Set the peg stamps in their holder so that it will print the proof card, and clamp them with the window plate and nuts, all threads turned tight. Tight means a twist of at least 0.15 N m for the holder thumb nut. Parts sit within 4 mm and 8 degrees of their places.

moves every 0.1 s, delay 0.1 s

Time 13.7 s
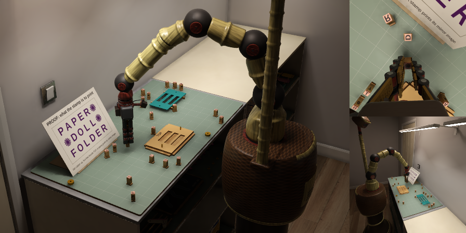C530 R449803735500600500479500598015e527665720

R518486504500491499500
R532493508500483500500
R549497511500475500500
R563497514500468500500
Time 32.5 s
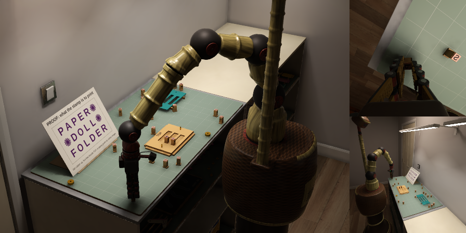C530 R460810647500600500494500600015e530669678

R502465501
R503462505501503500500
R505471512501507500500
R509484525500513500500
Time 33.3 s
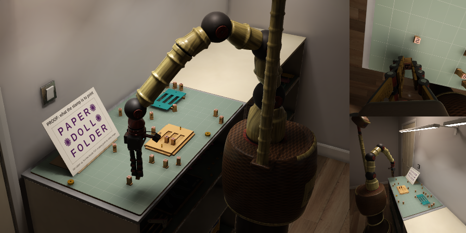C530 R466795666500600499529501596015e540657688

R523498568501536499500
R521498567501536499500
R522499568502536499500
R522498569502537500500
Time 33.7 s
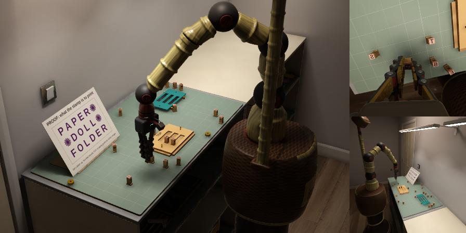C530 R475795694500600499572501569015e547652700

R522498569502537500500
R522498569501536500500
R522498569501536499500
R522498569502537499500
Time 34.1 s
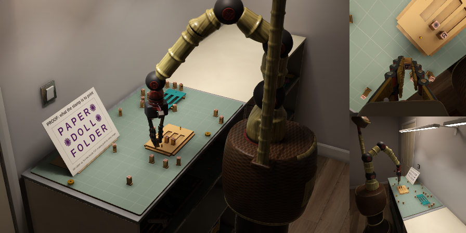C530 R483795721499600499597501525015e553650711

R521499569502537499500
R521499567502535500500
R520498565502534500500
R517499555502529499500
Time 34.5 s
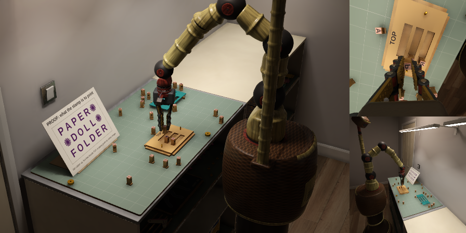C530 R492795749500600499597500475015e556649722

R513500541502522499500
R508507525502513499500
R504515511501506500500
R501520503
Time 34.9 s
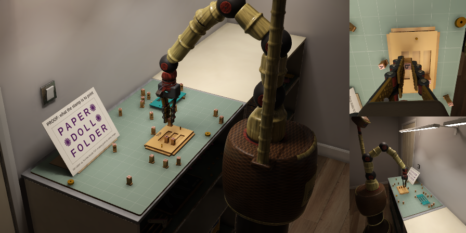C530 R496797764501600500586499449015e557650729

R500517500
R500510500
hold
R502499500
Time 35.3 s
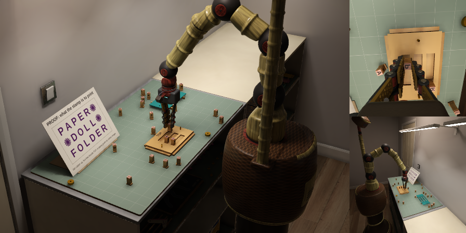C530 R496804764501600500586499449015e553654732

hold
hold
R499499502
R497500504
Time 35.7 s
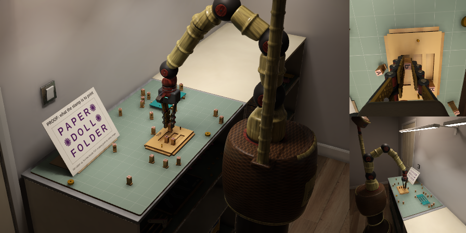C530 R496804764500600500586500449015e553654732

R498502504
R500504503
R502504501
R502503501
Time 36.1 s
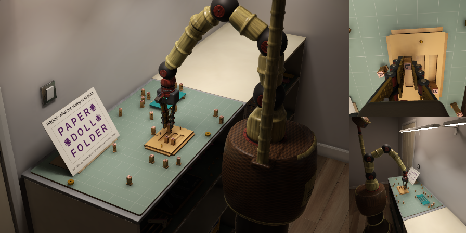C530 R495806765501600500586499449015e552655733

R502502501
R502503501
R502503500
R502502501
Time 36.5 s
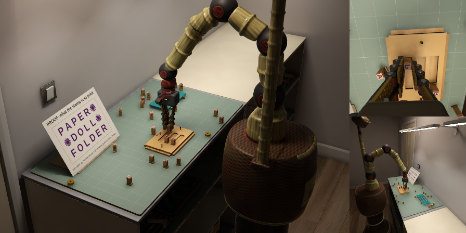C530 R495807765500600500586500449015e551656733

R501501501
R502500501
hold
hold
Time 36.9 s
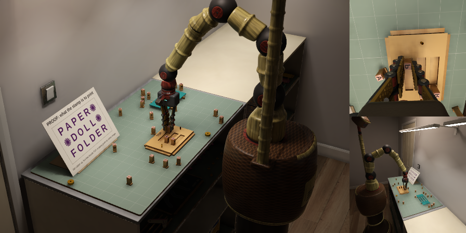C530 R495808765500600500586500449015e550657734

hold
hold
R501498501500500500510
R501498501500500500504
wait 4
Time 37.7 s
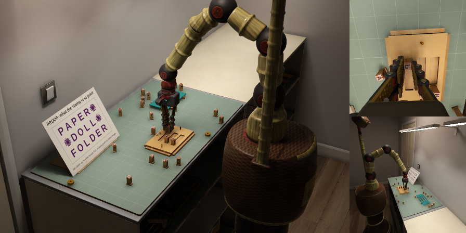C530 R495808766500600500586500449017e550656734

R502496500
R502490500
R500484500
R499481500500499500500
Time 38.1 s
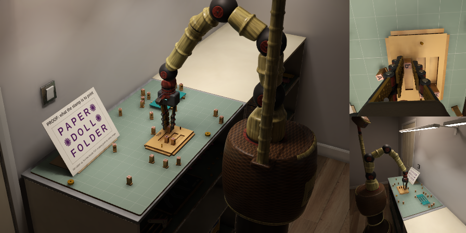C530 R495807766500600500586500449019e551656734

R491484502500495500500
R480491504500490500500
R469497505500485500500
R462500506500482500500
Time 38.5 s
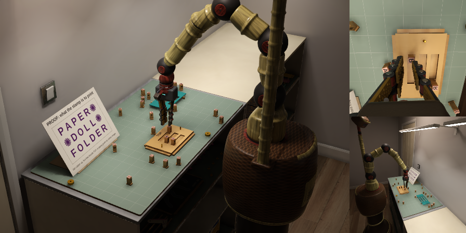C530 R491801766500600500589500455019e551654733

R465499506500483500500
R477499504500488500500
R489497502500494501500
hold
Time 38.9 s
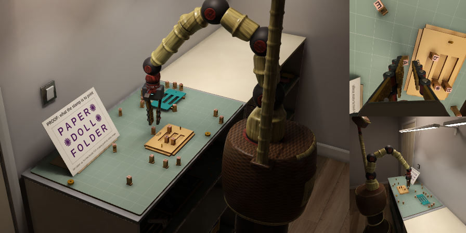C530 R478802768501600500597499474019e543658735

hold
hold
hold
R500503500500499500507
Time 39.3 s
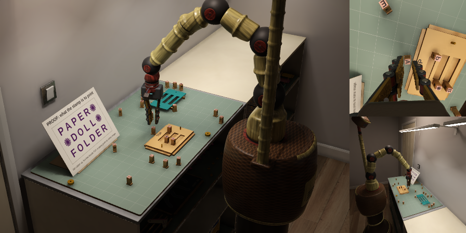C530 R477801768500600500597500477019e543658735

R501508500
R502516500
R502520500
R502518500
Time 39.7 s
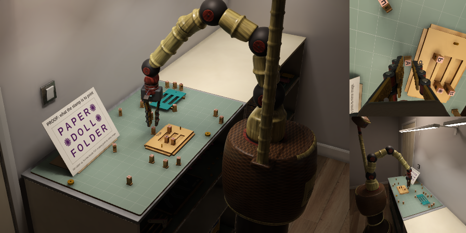C530 R476805768501600500597499478019e541660736

R501511500500500501500
R501504500
R502500500
hold
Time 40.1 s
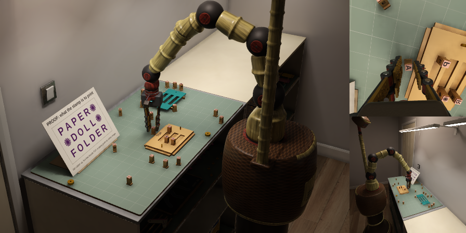C530 R476811768500600500597500478026e539663737

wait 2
R501499500500500500484
hold
R502498500
hold
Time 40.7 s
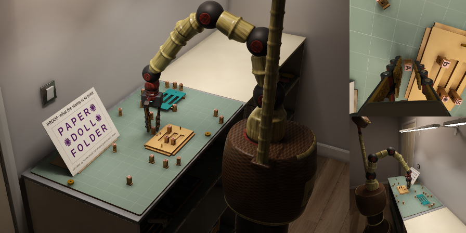C530 R476811768500600500597500478026e539664737

hold
hold
hold
hold
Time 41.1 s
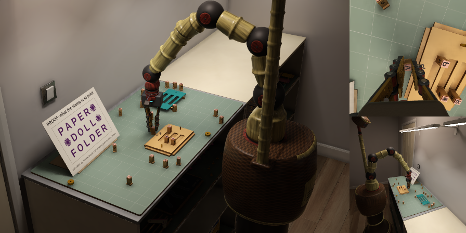C530 R476811768500600500597500478016e539663737

R501495501500500500494
R501489501
R501478501
R501465500
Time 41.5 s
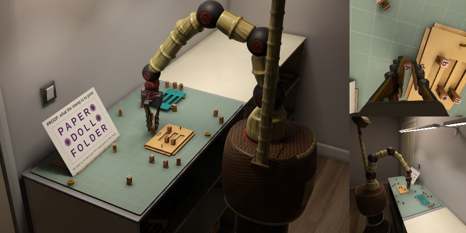C530 R476809768500600500597500478015e539663736

R501463500500498500500
R502472500499496500500
R505486499499487499500
R506494499499475500500
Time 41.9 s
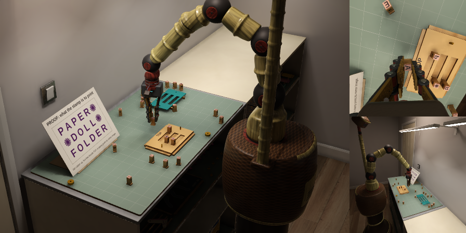C530 R477797768500600500598500480015e545656734

R509498497500462500500
R512499496500452500500
R513498495500446500500
R513497496499444500500
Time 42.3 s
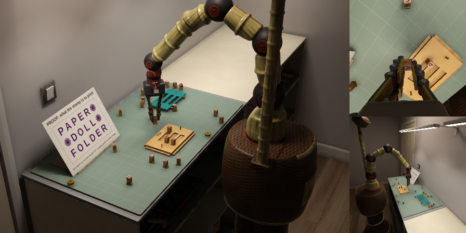C530 R479796767500600500596500528015e547655733

R513498496499443500500
R512498496499443500500
R513499495500443500500
R513499495500443500500
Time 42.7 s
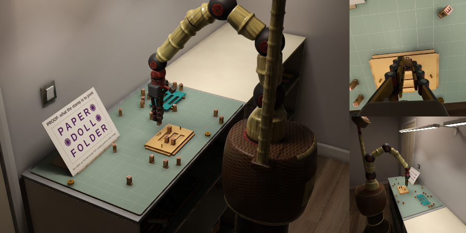C530 R484796765500600500547500588015e550653731

R514499495500443500500
R513498496500443500500
R513498496500444500500
R512498496499446500500
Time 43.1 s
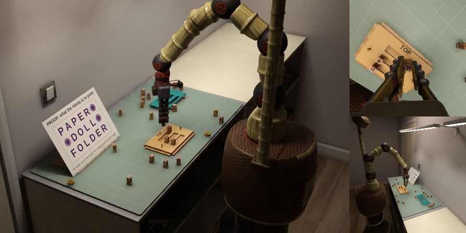C530 R489796763500600500470500595015e553651730

R510499497499455500500
R508501498500467500500
R505507499500480500500
R503516499500490500500
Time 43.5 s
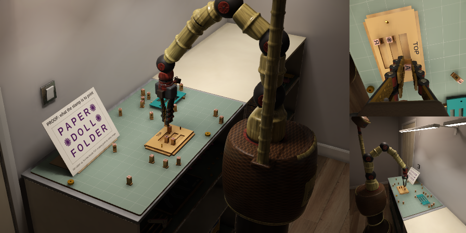C530 R493796762500600500419500559015e555650729

R502521499
R502518500
R501509500
R502502500
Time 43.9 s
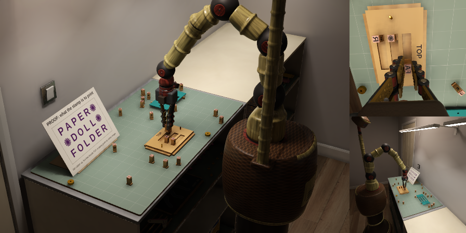C530 R493804761501600500414501551015e551654731

hold
hold
hold
R501502502
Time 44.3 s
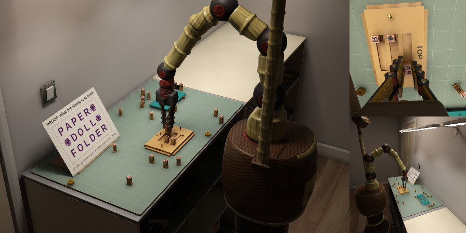C530 R493804761500600500414500552015e551654731

R502504503
R502504503
R502502502
R502502501
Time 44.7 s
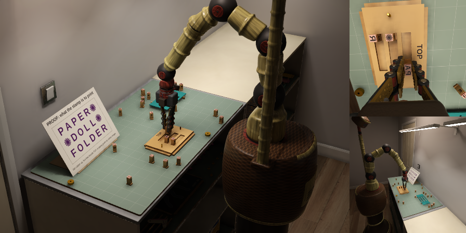C530 R493806762500600500414500552015e550655732

R502503500
R502503500
R502502501
R502501501
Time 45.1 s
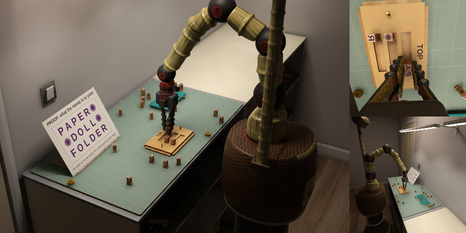C530 R493808762500600500414500552015e549656733

R502500501
R502500501500499500500
hold
hold
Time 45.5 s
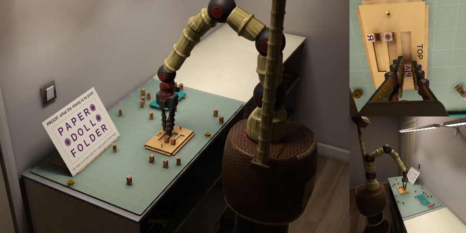C530 R493808762500600500414500551015e549656733

R502500501500500500510
R502500501500500500504
hold
hold
R501497500
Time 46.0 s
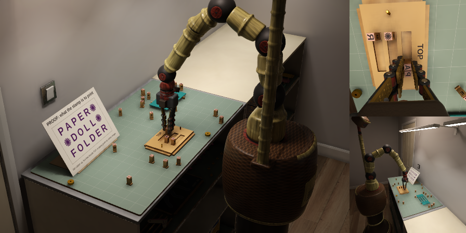C530 R493809763500600500414500551021e549656733

R501490500
R501484500
R498481502500502500500
R493482504500503500500
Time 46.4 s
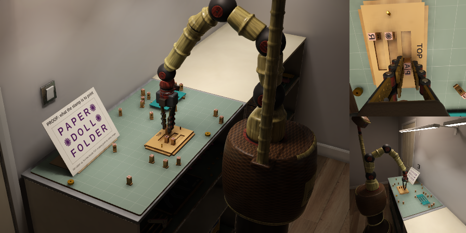C530 R493806763500600500414500551019e550655732

R478488510499508501500
R464495516498513501500
R447499524497519502500
R438499529497523503500
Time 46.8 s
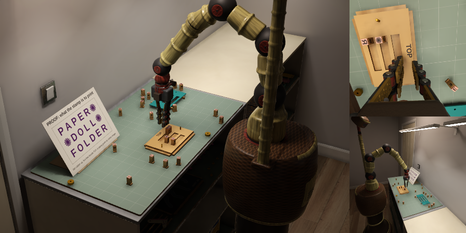C530 R485801766499600499420500560019e548655734

R434498530497525504500
R434497530498525504500
R434497530499525505500
R433498529499525505500
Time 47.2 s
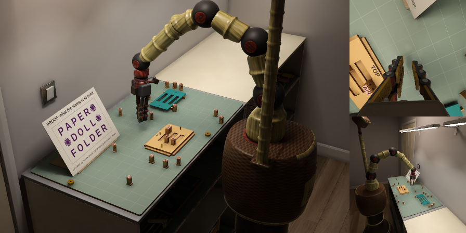C530 R462801776496600495440501580019e533666742

R433498530499525506500
R433498530499524506500
R438498528500522506500
R446498524500520505500
